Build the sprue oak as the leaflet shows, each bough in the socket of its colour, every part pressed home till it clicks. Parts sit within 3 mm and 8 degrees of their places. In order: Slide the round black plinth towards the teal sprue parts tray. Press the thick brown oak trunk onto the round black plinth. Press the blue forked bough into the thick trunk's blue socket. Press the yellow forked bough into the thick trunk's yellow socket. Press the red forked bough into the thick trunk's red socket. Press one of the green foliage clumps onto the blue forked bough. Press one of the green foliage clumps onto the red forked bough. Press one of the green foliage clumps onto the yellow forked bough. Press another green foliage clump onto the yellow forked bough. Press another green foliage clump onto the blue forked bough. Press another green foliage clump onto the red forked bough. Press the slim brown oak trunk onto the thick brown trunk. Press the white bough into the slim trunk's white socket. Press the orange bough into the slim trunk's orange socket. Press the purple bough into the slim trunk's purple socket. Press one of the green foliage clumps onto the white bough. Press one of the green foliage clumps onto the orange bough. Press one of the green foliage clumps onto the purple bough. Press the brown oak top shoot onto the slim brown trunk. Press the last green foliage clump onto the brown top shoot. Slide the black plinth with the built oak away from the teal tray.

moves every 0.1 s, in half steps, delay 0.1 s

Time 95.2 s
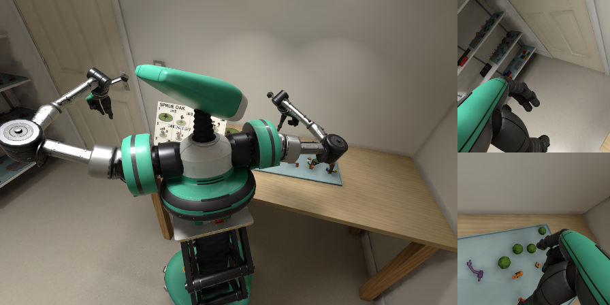C539 R584658502500600500589500545071t515488623i515606624m506543575r490540566l478539560e606631420 L364625468500600500575500433045t515484624i524424625m506423625r490460566l479461559e361592370

hold
hold
R521510468500514500500t500504501i500496501
R542520437500530500500t500510502i500491502
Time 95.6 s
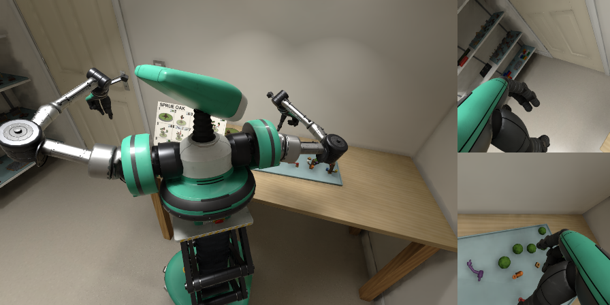C539 R586658500500600500590500543070t515489623i515604624m506543575r490540566l478539560e606632418 L364626468500600500575500433045t515484624i524424625m506423625r490460566l479461559e361592370

R562528410500544500500t500511501i500488501e499534427
R573532402500554500500t500512500i500487500e505498412
R584536400499560498500t500510500i500489500e505476407
R595538407499564498500t500511500i500488500e500474416
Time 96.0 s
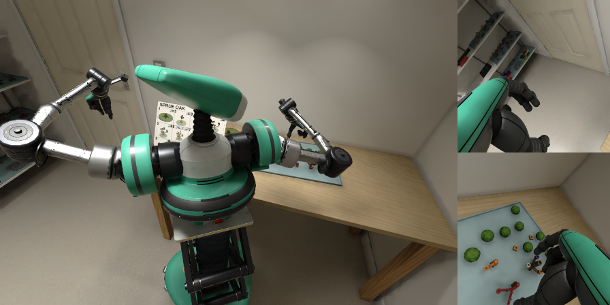C539 R598664483499600501599500514049t515502625i515589625m506543575r490540566l478539560e606636406 L364625468500600500575500433045t515484624i524424625m506423625r490460566l479461559e361592370

R606538418499566498500t500512500i500488500e495482435
R613538431497568500500t500511500i500488500e495492458
R622538452498566501500t500510500i500495500e497500487
R628538468500564500500t500498500i500499500e500508510
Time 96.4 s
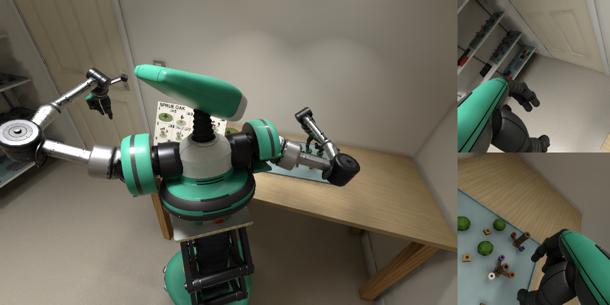C539 R619672468499600500595501468028t515516625i515575625m506543575r490540566l478539560e606633392 L364626468500600500575500433045t515484624i524424625m506423625r490460566l479461559e361592370

R618534481500554497500t500505499i500491499m500500499r500500499l501500499e501514524
R601534486499544498500t500501500i500498500r499500500e503510533
R571532493499532498500t500502500i500498500
R540532496500520497500t500502500i500503500r500500501
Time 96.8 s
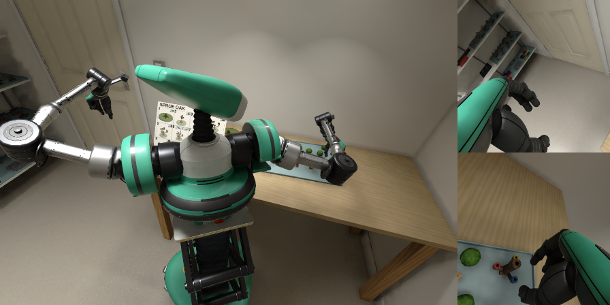C539 R642679464499600500577501436022t515519624i515570625m506543574r490540566l479539559e606635396 L364625468500600500575500433045t515484624i524424625m506423625r490460566l479461559e361592370

R517522499500510497500m500500501
R506508501
hold
hold
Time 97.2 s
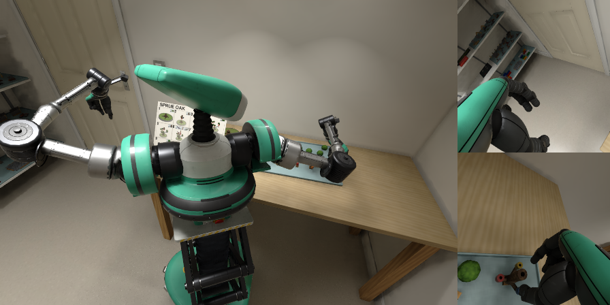C539 R645683464500600500573500431021t515521624i515572625m506543575r490540566l479539559e606635398 L364625468500600500575500433045t515484624i524424625m506423625r490460566l479461559e361592370

hold
hold
R503514500
R504528502500502500500
R504534502500504500500
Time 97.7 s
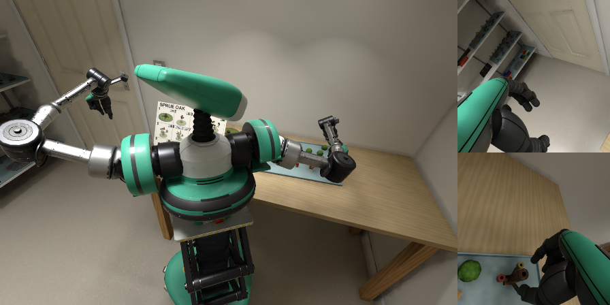C539 R646685464500600500573500431021t515521624i515572625m506543575r490540566l479539559e606635398 L364625468500600500575500433045t515484624i524424625m506423625r490460566l479461559e361592370

R503530500
R502524499
R499516498
R500506500
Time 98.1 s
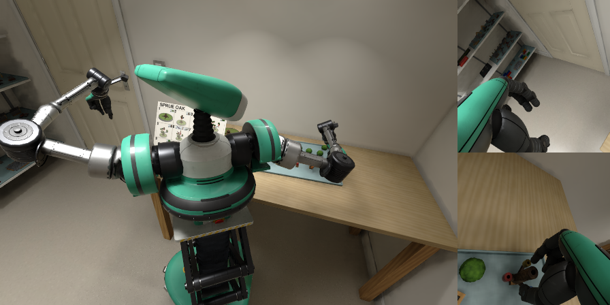C539 R646690464500600500572500430021t515521624i515572625m506543575r490540566l479539559e606636399 L364625468500600500575500433045t515484624i524424625m506423625r490460566l479461559e361592370

hold
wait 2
Rt500505500i500496500
R498500501
Rt500504500i500496500
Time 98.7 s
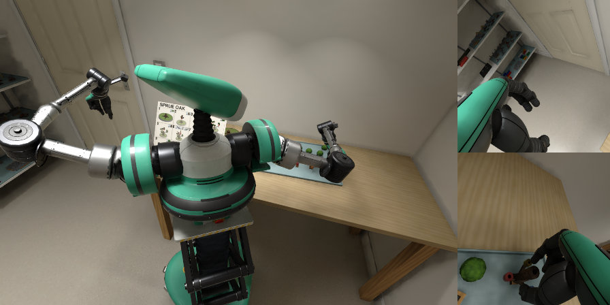C539 R646691464500600500572500430018t515524624i515571625m506543575r490540566l479539559e606636400 L364625468500600500575500433045t515484624i524424625m506423625r490460566l479461559e361592370

Rt500504500i500496500
Rt499504500i499496500
Rt499504500i499496500
Rt500504500i500496500
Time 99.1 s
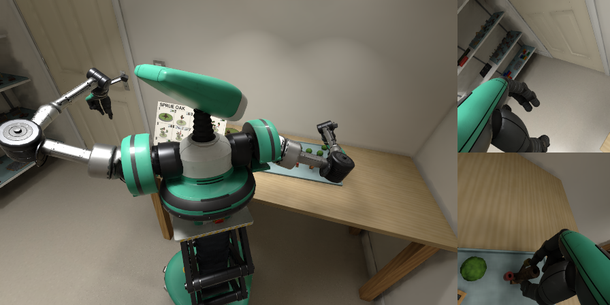C539 R646691464500600500572500430011t515528624i515566625m507543575r490540566l479539559e606636400 L364625468500600500575500433045t515484624i524424625m506423625r490460566l479461559e361592370

Rt500504500i501495500
Rt500504500i501495500
Rt500501500i500499500
Rt500505498i500496498m500500499r500500499
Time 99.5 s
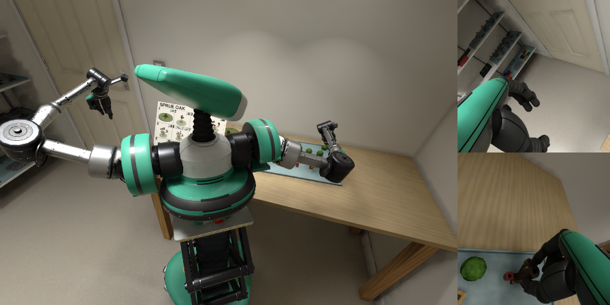C539 R646691464500600500572500430006t515532625i516562626m507543575r490540566l479539559e606636400 L364625468500600500575500433045t515484624i524424625m506423625r490460566l479461559e361592370

Rt501509497i501491497m500500497r500500497l500500498
Rt501511497i502489497
Rt501510497m500500497r500500497l501500497
R500494500t501511497m500500497r500500497
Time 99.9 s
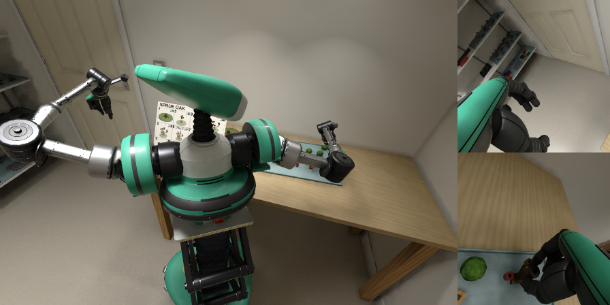C539 R646691464500600500572500430004t515533624i516561625m507543572r490540564l479539557e606636400 L364625468500600500575500433045t515484624i524424625m506423625r490460566l479461559e361592370

R500478500m500500497r500500497l501501498
R497460502500496500500m500500497r500500497l500500498e503488498
R479444519500478500500e501496494
R455436540500458500500t501510497m500500497r500501497l500500498e499504498
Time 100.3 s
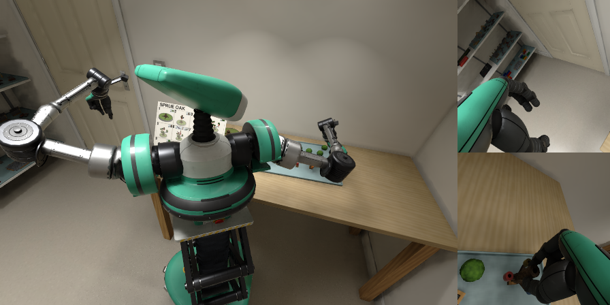C539 R646686464500600500573500432004t515533624i516561625m507544568r490540560l479539554e606636399 L364626468499600500575500433045t515484624i524424625m506423625r490460566l479461559e361592370

R430444563500442500500
R414462578500432500500m500500497r500501498l500501498
R407482586500426500500e502500522
R409492588500426500500m500501498r499501499l500501499e501504527
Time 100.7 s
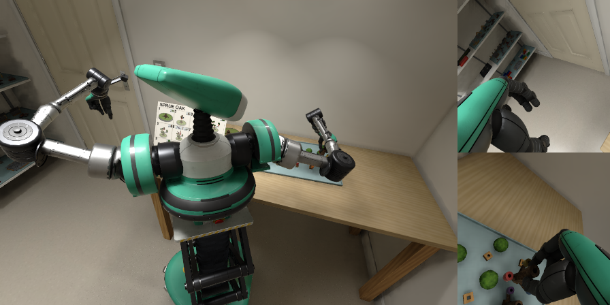C539 R629676480500600500597500475004t515533624i516561625m507544565r490541557l479540552e606635401 L364626468500600500575500433045t515484624i524424625m506423625r490460566l479461559e361592370

R410496586500426500500e502498529
R411498581501426502500e501498527
R411498578501426502500m500501499r500501499l500501499e500500526
R411500575501426502500e500498528
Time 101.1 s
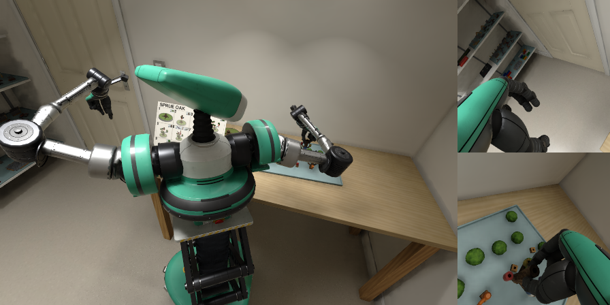C539 R612675495500600500598500520005t515533624i516561625m507545564r490542557l478541552e607635406 L364625468500600500575500433045t515484624i524424625m506423625r490460566l479461559e361592370

R409500572501426502500e501490527
R409502569501426502500e501488530
R408498568501426502500e502480532
R406500564501426502500
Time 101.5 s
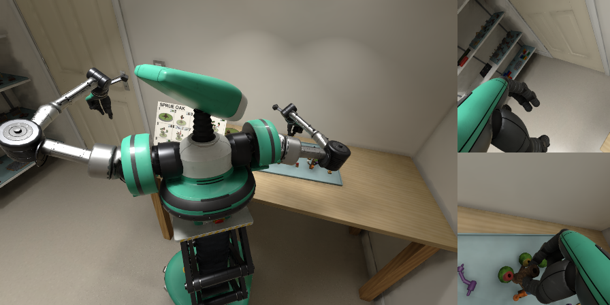C539 R594675510501600500575500566005t515533624i516561625m507545563r490542556l478542551e607633412 L364625468499600500575500433045t515484624i524424625m506423625r490460566l479461559e361592370

R403498561501424502500
R402498560501424502500
R402498557502426503500
R400498554502426503500
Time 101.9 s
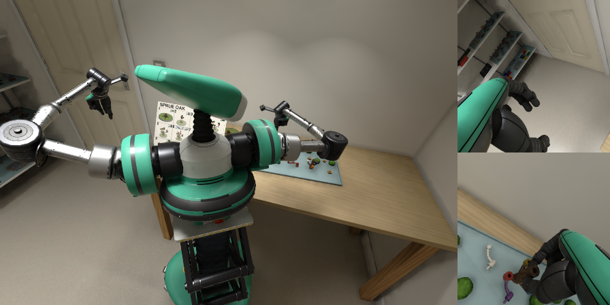C539 R574675522501600499530500595005t515533624i516561625m507545563r490542556l478542551e606628421 L364625468499600500575500433045t515484624i524424625m506423625r490460566l479461559e361592370

R399498549501426502500
R396498546501426502500
R394498543500428503500
R390500541500428503500
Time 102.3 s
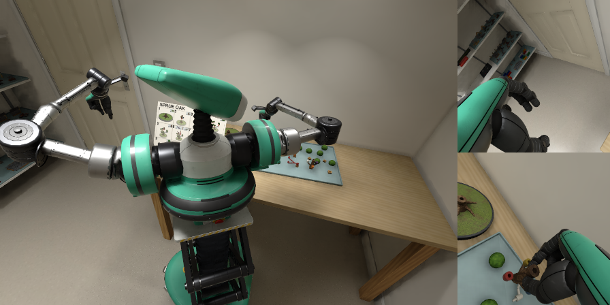C539 R550675533501600499472501596005t515533624i516561625m507545563r490542556l478542551e601615438 L364625468499600500575500433045t515484624i524424625m506423625r490460566l479461559e361592370

R388500542501426502500
R385500542501426502500e427448591
R381498546501426504500e411458593
R379496547501428504500e400478592
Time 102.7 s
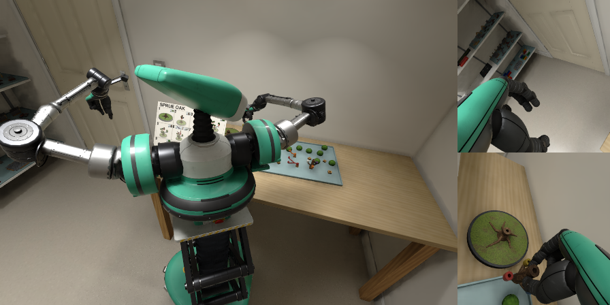C539 R526675541501600499428502569005t515533624i516561625m507545563r490542556l478542551e586604457 L364625468499600500575500433045t515484624i524424625m506423625r490460566l479461559e361592370

R388500542502438503500e398496583
R405506534501448502500e408514565 Le500500500
R436516522501464502500t502510497i501489496r500501500e435526544
R466524512501478502500e457518526
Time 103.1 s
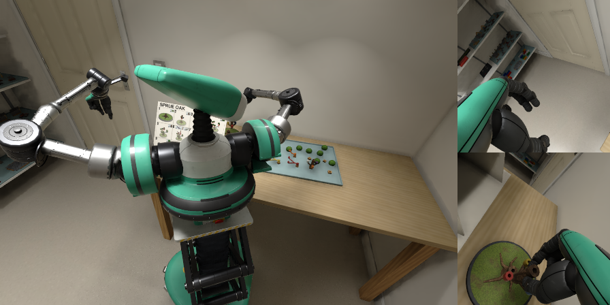C539 R507676548501600499407501537005t515533624i516561625m507545563r490543556l478542551e568606471 L364626468500600500575500433045t515484624i524424625m506423625r490460566l479461559e361592370

R488518504
R497504502501498502500
hold
hold
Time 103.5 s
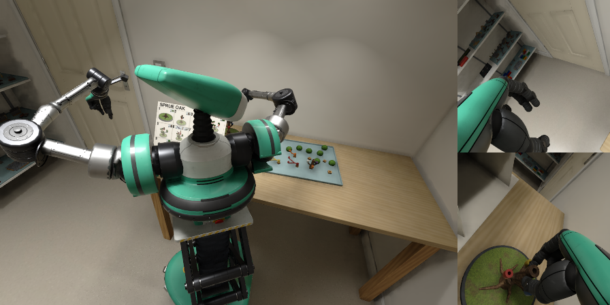C539 R505679548500600500406500533005t517533624i516561625m507545563r490543556l478542551e565606472 L364625468499600500575500433045t515484624i524424625m506423625r490460566l479461559e361592370

R500500500500498500500
R500504500500490500500e487496506
R497506500500480500500e475496510
R498506501501484502500
R500508500
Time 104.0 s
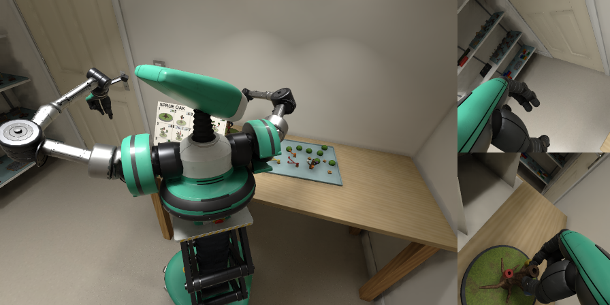C539 R505680548500600500403500525005t517533624i516561625m507545563r490543556l478542551e562606474 L364625468500600500575500433045t515484624i524424625m506423625r490460566l479461559e361592370

R502508499
R500506500e493492501
Re492494503
Rt499510497
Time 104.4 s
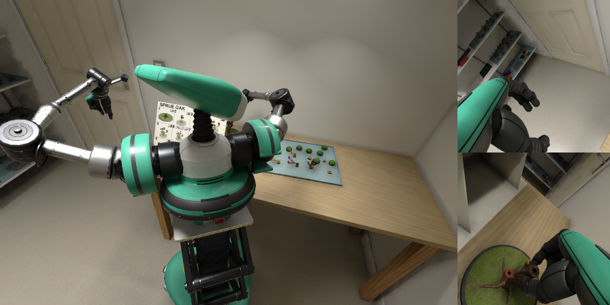C539 R505681548499600500403499524005t517533624i516561625m507545563r490543556l478542551e561606474 L364625468499600500575500433045t515484624i524424625m506423625r490460566l479461559e361592370

hold
hold
hold
hold
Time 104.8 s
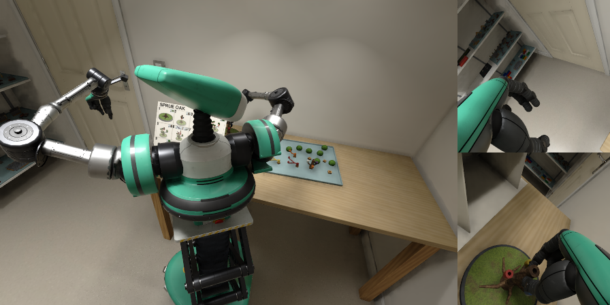C539 R505681548499600500403499524005t516533624i515561625m507545563r490543556l478542551e561606474 L364625468500600500575500433045t515484624i524424625m506423625r490460566l479461559e361592370

R500502500
R502506499500502500500
R502508499500504500500
R502508499
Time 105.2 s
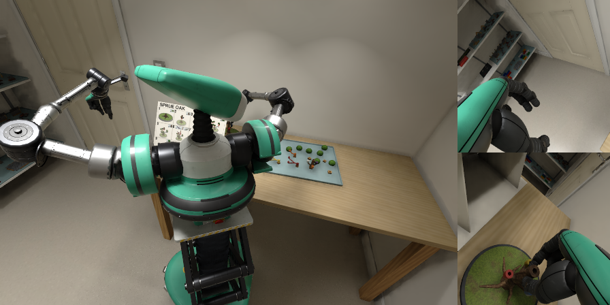C539 R505682548499600500403499525005t516533624i515561625m507545563r490543556l478542551e561606474 L364626468500600500575500433045t515484624i524424625m506423625r490460566l479461559e361592370

R502508499
R500510500e494500502
Re491494502
hold
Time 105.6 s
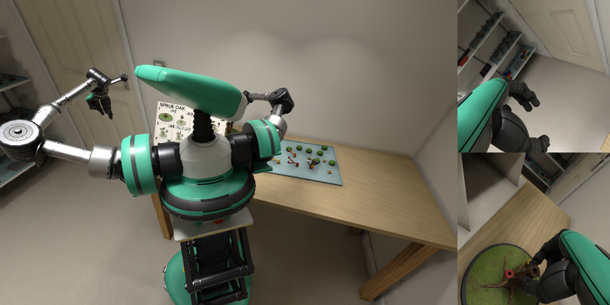C539 R505683548499600500403499526005t516533624i516561625m507545563r490543556l478542551e561607474 L364625468500600500575500433045t515484624i524424625m506423625r490460566l479461559e361592370

R502506499
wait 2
R502502499
R500500500
R500500500e503506500
hold
